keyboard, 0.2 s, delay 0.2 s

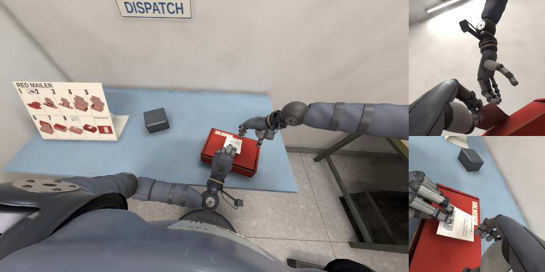R 199 501 333, 7 99 -10, -70 12 71, 66, tips 15 7 124, 21 87 126, 4 87 125, -12 88 122, -28 90 109. L 117 517 290, 36 35 86, -13 94 -32, 0, tips 15 -41 124, 24 -52 125, 6 -52 124, -10 -43 56, -22 -42 51. Base. Camera 1440, 0 82 57, 100 0 0

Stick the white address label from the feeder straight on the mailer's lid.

R> a8 f4 w1 k1 q7 L> f2 s1 k1 j1
